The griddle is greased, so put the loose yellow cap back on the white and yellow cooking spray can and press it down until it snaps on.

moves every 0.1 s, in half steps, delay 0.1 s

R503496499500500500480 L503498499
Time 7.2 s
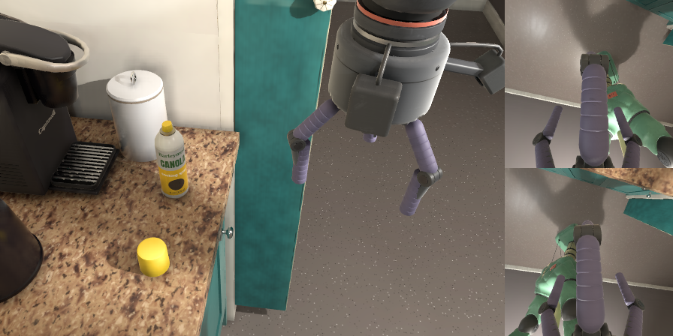C544 R529574327500600500438500578102e616515341 L571592217500600499438501579102e659521219

R492506505501502503500
R475520510500506507500
R453540523502512513500
R432558533501516517500 L504496500
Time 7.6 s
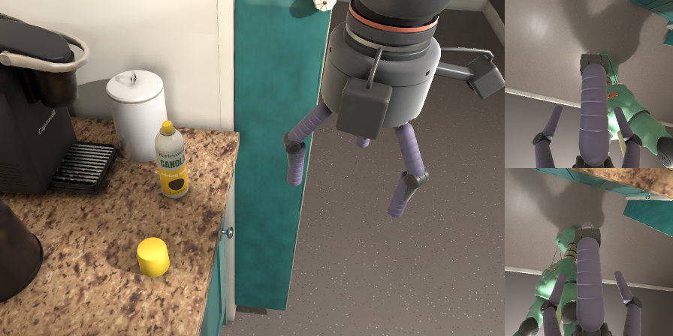C544 R525577329497600500440498580083e614515341 L571592217500600499438501579102e659521219

R419574544502518520500
R409582552501518522500
R407588555502518523500
R406592557502518523500
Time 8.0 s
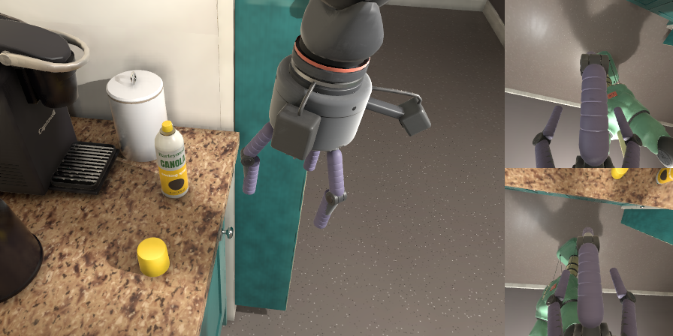C544 R511590336487599502449492586082e606519340 L571592217500600499438501579102e659521219

R408594558502518523500
R409596559502516523500
R409596559502516523500
R412596558502516523500
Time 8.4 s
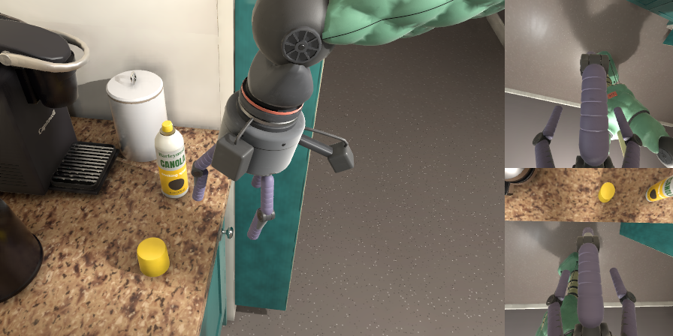C544 R495606346476597504458486590082e595525341 L571592217500600499438501579102e659521219

R412598558502518523500
R414600560502518523500
R415602558502520523500
R419604555501520524500
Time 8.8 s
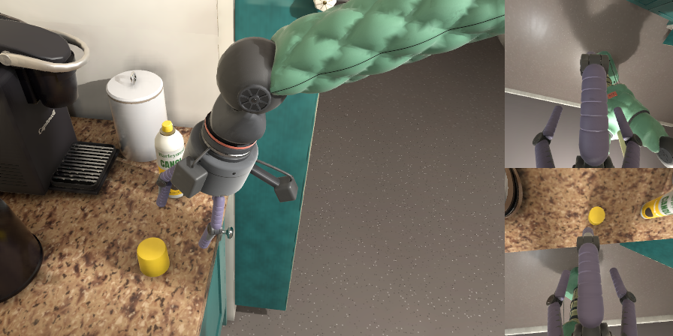C544 R481622355466594508470481593082e584534343 L571592217500600499438501579102e659521219

R426602551502518523500
R435594544503514518500
R448582534
R463566522
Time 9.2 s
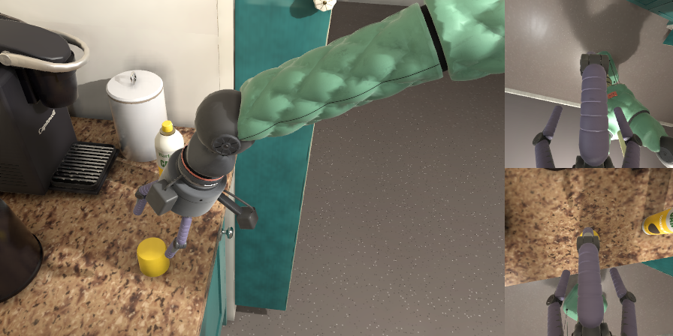C544 R470638362458590512479478595082e574545346 L571592217500600499438501579102e659521219

R478544512
R490522505
hold
hold
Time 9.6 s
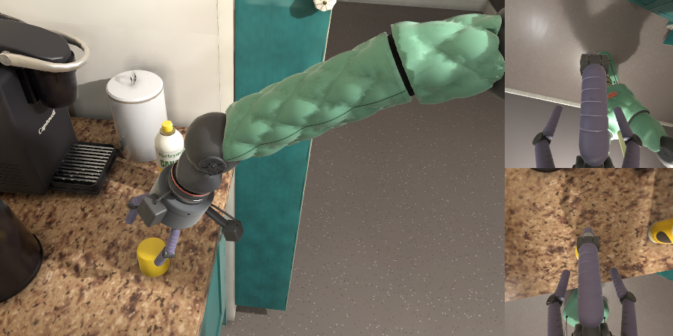C544 R466645364458590513480477595082e570550346 L571592217500600499438501579102e659521219

hold
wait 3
R506492499
hold
hold
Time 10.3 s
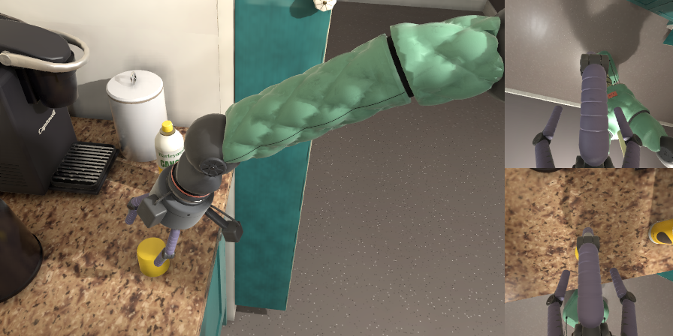C544 R466644364457590513480477595082e571550346 L571592217500600499438501579102e659521219

hold
R503494499
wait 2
R499518497499500502500
R493542496
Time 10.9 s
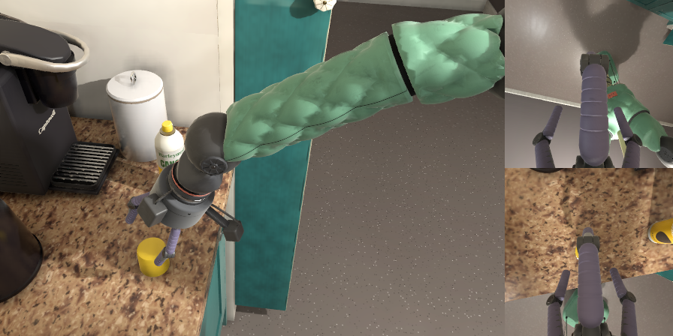C544 R466644364457589513480477595082e571550346 L571592217500600499438501579102e659521219

R488564497
R484566499499500502488
R486556503
R491540504
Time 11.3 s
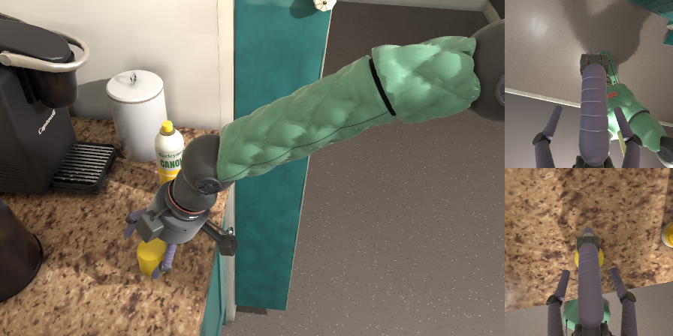C544 R464655364457589512480478596082e566557347 L571592217500600499438501579102e659521219

R496522502
hold
hold
R503498499500500500471
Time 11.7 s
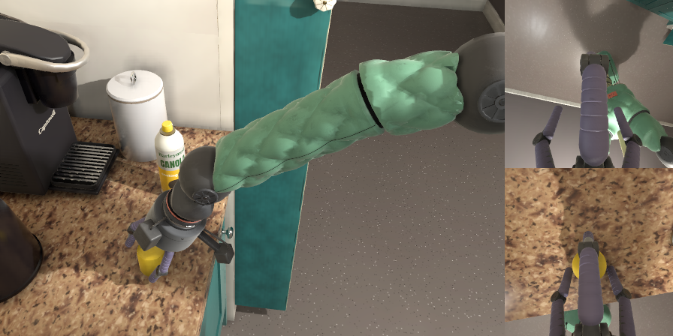C544 R463658364456589512481478596070e565559347 L571592217500600499438501579102e659521219

R503496499
hold
hold
R503490499
R504470500500502500500
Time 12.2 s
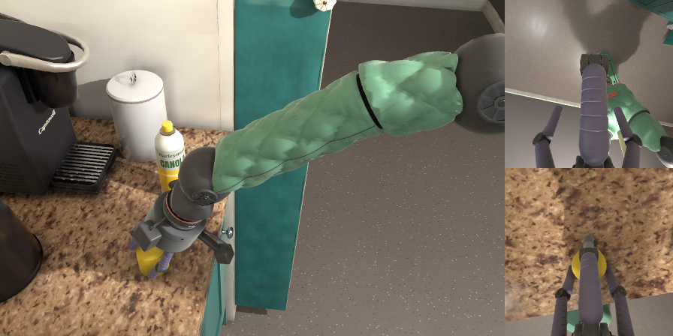C544 R463658364457589512480478596056e565559347 L571592217500600499438501579102e659521219

R503446502500504500500
R504414509500508500500
R504392517500510500500
R505374526500512500500
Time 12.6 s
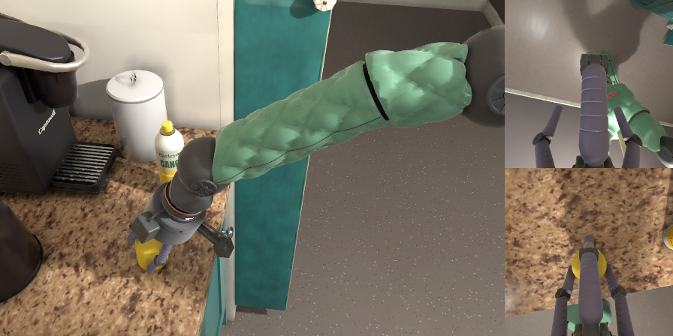C544 R463650365457589513483478596056e568554346 L571592217500600499438501579102e659521219

R506366539500512500500
R510366553500512500500
R510370567500512500500
R512382583500512500500
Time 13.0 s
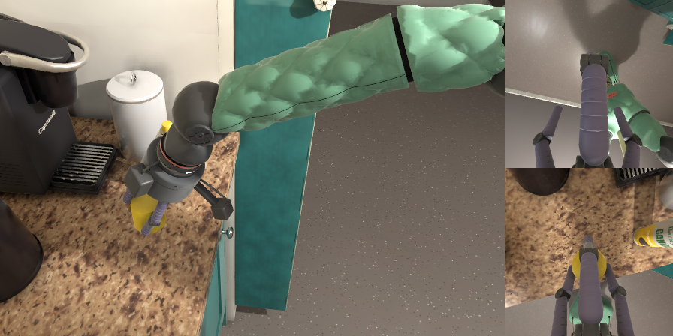C544 R463630372458589516489478597056e572547347 L571592217500600499438501579102e659521219

R513394597500514500500
R513412612500514500500
R514428622500514500500
R514452622
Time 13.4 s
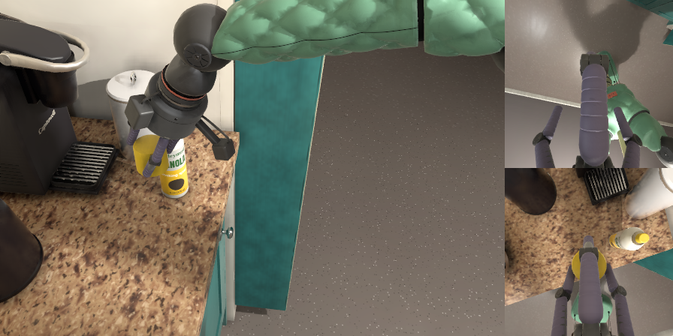C544 R465614387459589519497478598056e573547352 L571592217500600499438501579102e659521219

R513468616
R510484593
R508492571
R507496542
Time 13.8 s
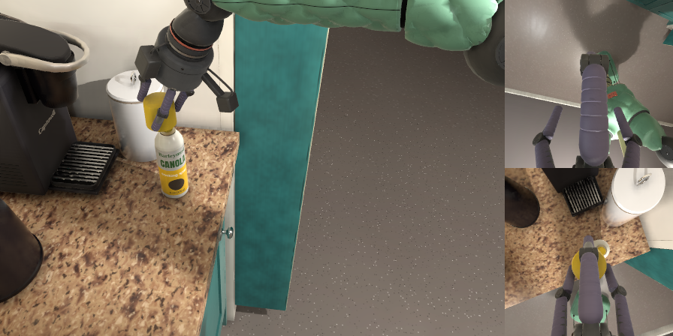C544 R466609405460590520500478598056e571554358 L571592217500600499438501579102e659521219

hold
hold
hold
hold
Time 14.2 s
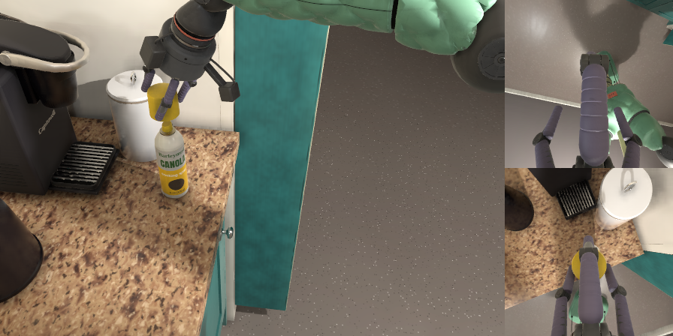C544 R467609409460589520500478598056e571555359 L571592217500600499438501579102e659521219

R506512506
R505530510
R505546510
R506552506
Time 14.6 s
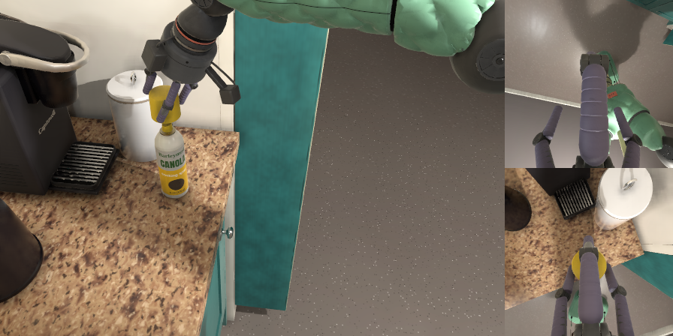C544 R467613410460589520500478598056e570556360 L571592217500600499438501579102e659521219

R506548501
R506540499
R506528499
R504522500
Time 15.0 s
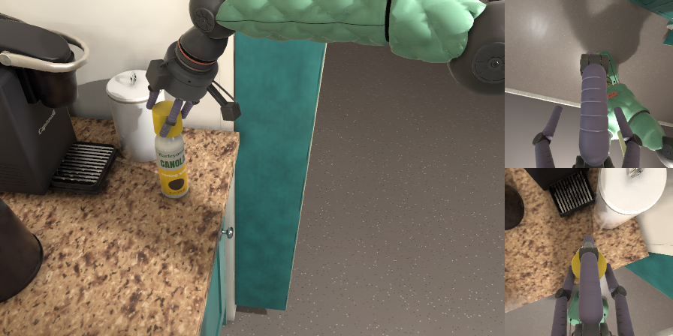C544 R467621410460589520500478598056e570557360 L571592217500600499438501579102e659521219

R504518500
R504514500
R504512500
R504512500
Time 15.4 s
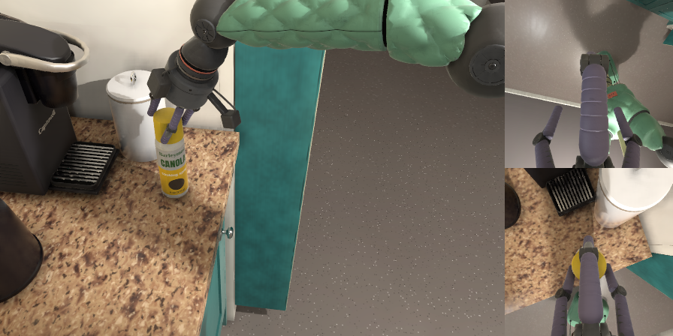C544 R467623410459589520500478598056e570557360 L571592217500600499438501579102e659521219

R504516500
R504518500
hold
hold
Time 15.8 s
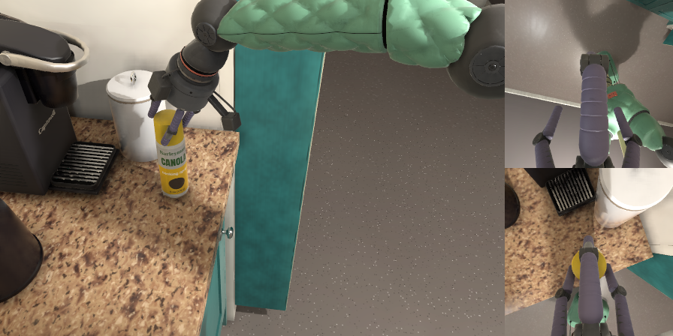C544 R467625410459589520500478598056e570558361 L571592217500600499438501579102e659521219

hold
R504512500
R504516500
R504520500
R504522500
R504524500
R506526499
hold
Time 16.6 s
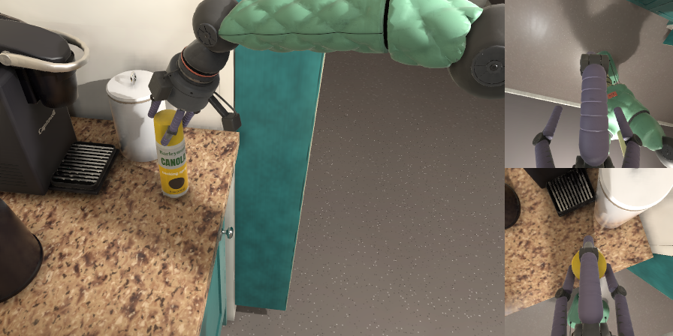C544 R467625411458589520500478597056e570558361 L571592217500600499438501579102e659521219

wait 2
R506530499
R506534499
R506536499
R504538498
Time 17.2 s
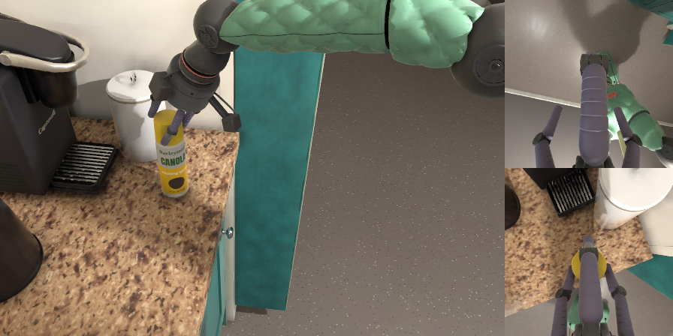C544 R467625411458588521500477597056e570558361 L571592217500600499438501579102e659521219

hold
hold
hold
R507542497
R506546499
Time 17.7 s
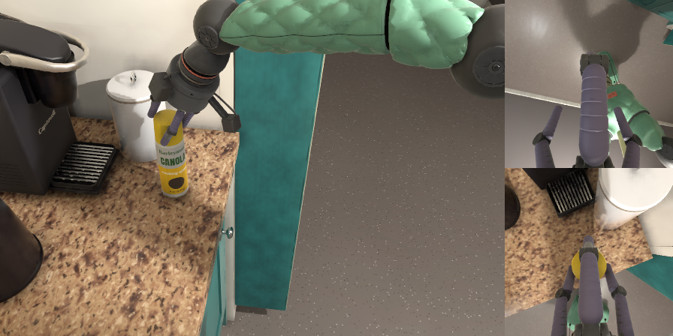C544 R467625411458588521500477597056e570558361 L572592217500600499438501579102e659521219

R506550499
R506552499
hold
hold
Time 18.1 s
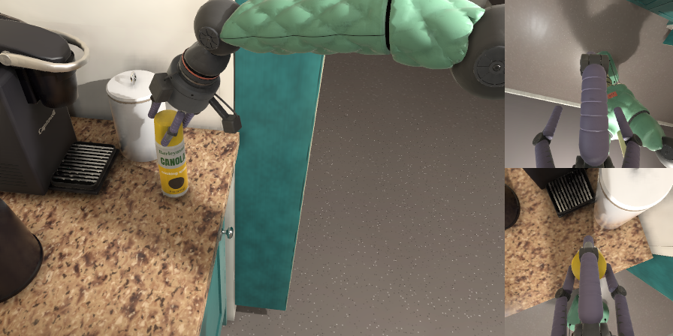C544 R467625410458588521500477597056e570558361 L572592217500600499438500579102e659521219

hold
hold
hold
R504550500
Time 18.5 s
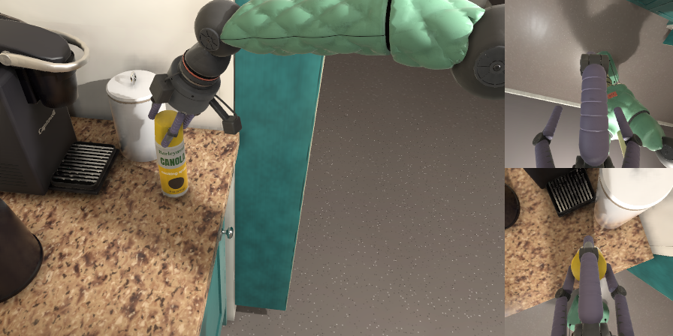C544 R467625410458588521500477597056e570558361 L572592217500600499438500579102e659521219

hold
R504552500
R506554499
hold
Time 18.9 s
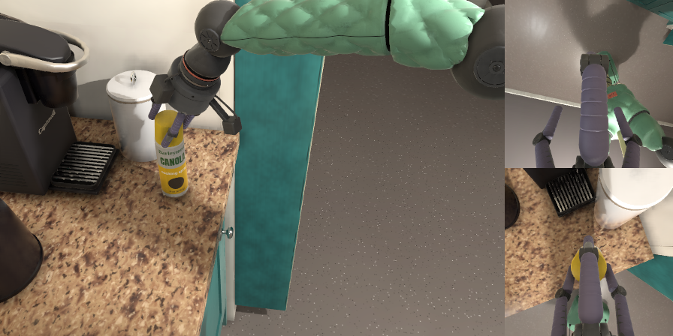C544 R467626410457588521500477597056e570558361 L572592217500600499438500579102e659521219

hold
hold
R504548500
hold
hold
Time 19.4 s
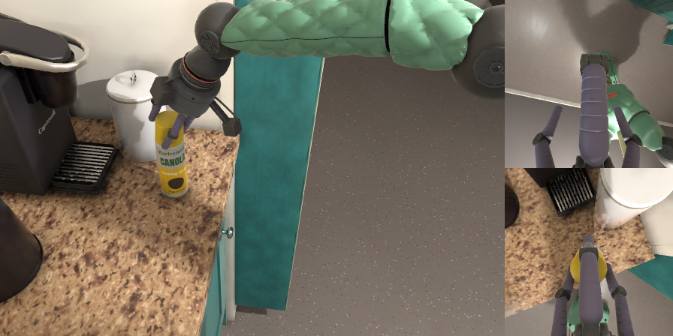C544 R467627410458588521500477597056e570558361 L572592217500600499438500579102e659521219

R504548500
R504550500
R504552500
R504552500499500494500
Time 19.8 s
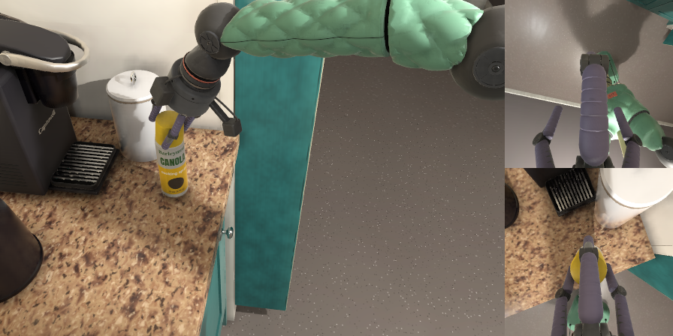C544 R467627410458588521500477597056e570559361 L572592217500600499438500579102e659521219

hold
R504552500 L498498503
hold
R504552500
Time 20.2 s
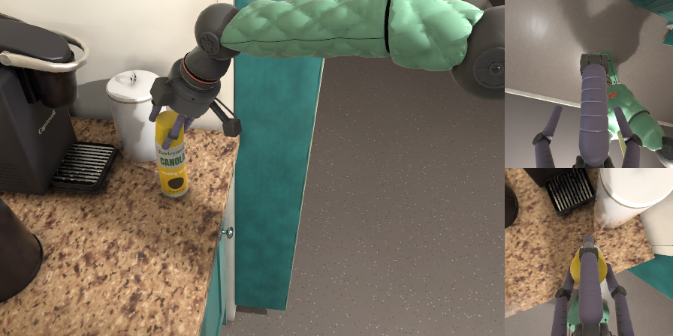C544 R467627410458588521500477597055e570559361 L572592217500600499438500579102e659521219

hold
hold
R504554500
R504556500
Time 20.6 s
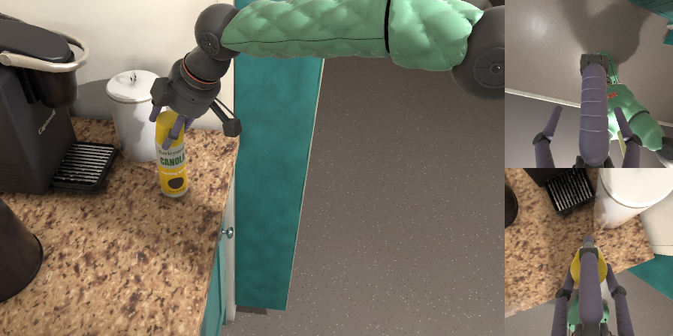C544 R467627410458588521500476597055e570559361 L572592217500600499438500579102e659521219

R504558500
R503560499
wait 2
R502542501
R502524501
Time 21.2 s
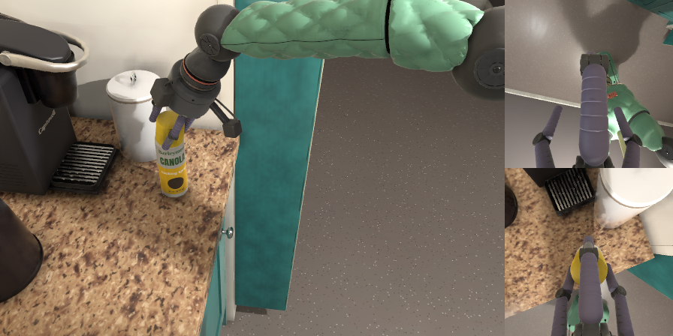C544 R467627410458588522500476597055e570559361 L572592217500600499438500579102e658521219

R502510501
R502496501
R502486501
R503478499
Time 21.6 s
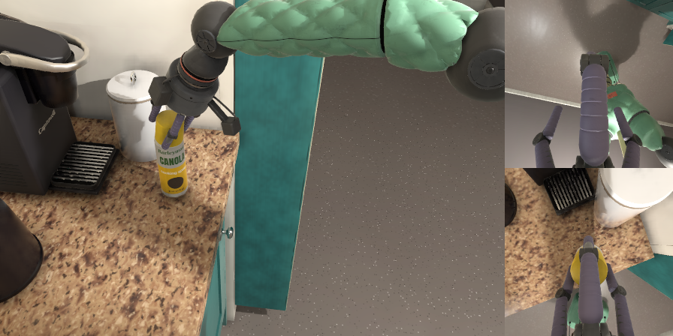C544 R467627411460589520500478597055e570559361 L571592217500600499438501579102e659521219

hold
R506478499
hold
R506490499
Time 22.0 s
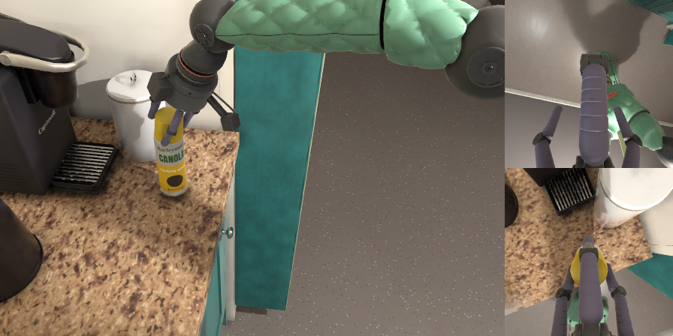C544 R467624411460589520500478597055e570558360 L571592217500600499438501579102e659521219

hold
hold
R503498499
hold
hold
R504498500
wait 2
R503492499 L503492499
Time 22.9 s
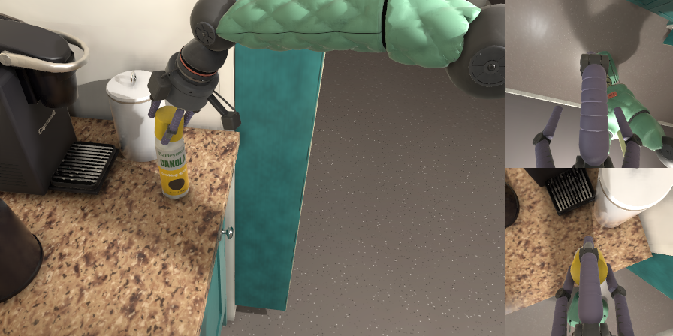C544 R467624411460589520500478598055e570558360 L571592217500600499438501579102e659521219

R503480499e494490501 L503480499e494484501
R503460499e494470501 L503460499e494464501
R503442499e494452501 L504444500e496448500
R504434500e496450500 L506436499e496446500
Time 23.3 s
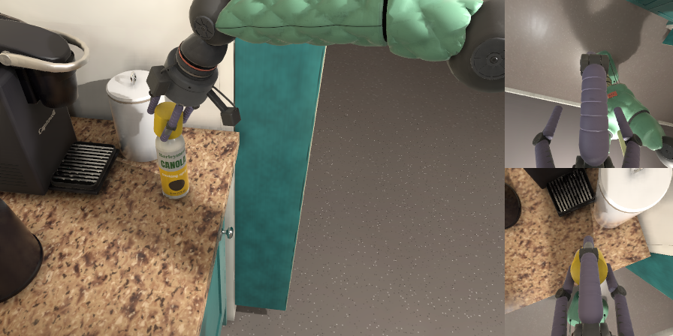C544 R467620411460589520500478597055e570553360 L571587217500600499438501579102e659516219

R506440499e496456500 L504442500e494450501
R503452499e494460501 L503454499e493454500
Re494476501
hold
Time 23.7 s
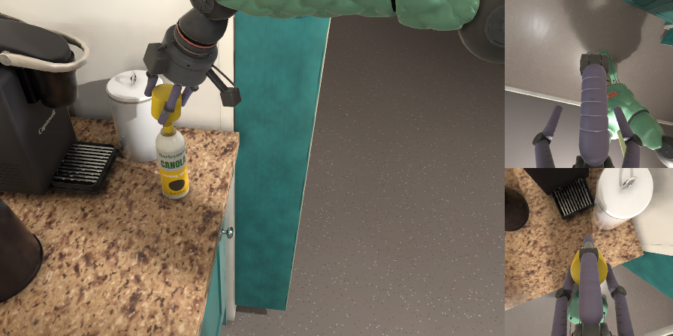C544 R467612411460589520500478597055e570545360 L571580217500600499438501579102e659508219

R506496499
hold
hold
hold
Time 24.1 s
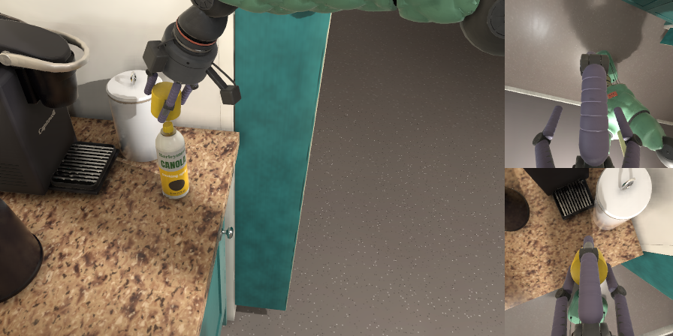C544 R467612411460589520500478597055e570545360 L571580217500600499438501579102e659508219

hold
R502506497498500496500
R501518494495500490500
R501532491492500483500
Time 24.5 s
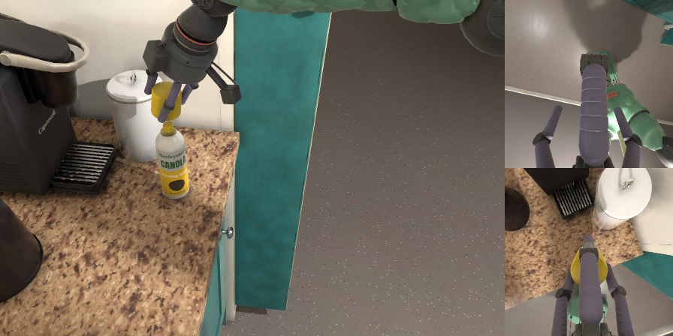C544 R467613410462590519499479598055e569546361 L571579217500600499438501579102e659508219

R500538493492500483500
R500538496492500483500
R502534497492500486500 L504496500
R504526498
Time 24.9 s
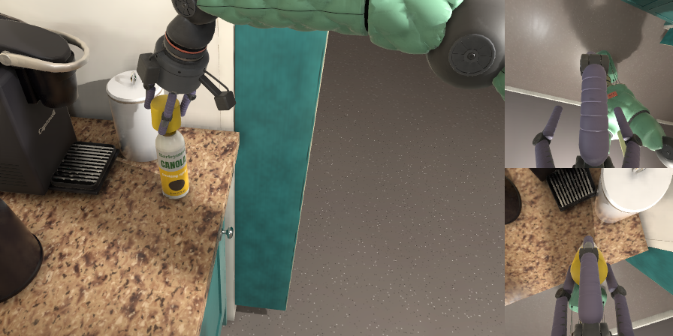C544 R466619410471594515498484599055e563559361 L571579217500600499438501579102e659508219

R505520496
R507512497
hold
hold
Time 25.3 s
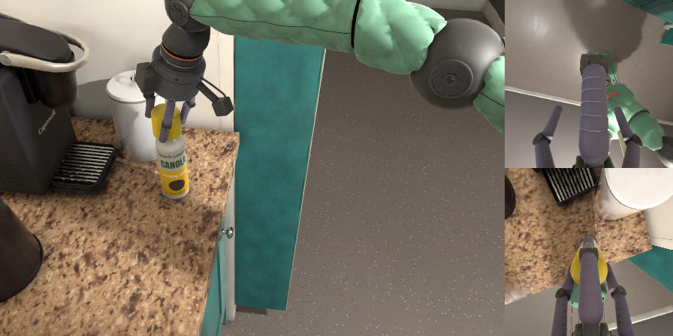C544 R466623409473595514497485599055e562562362 L571579217500600499438501579102e659508219

hold
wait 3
R507494497
hold
hold
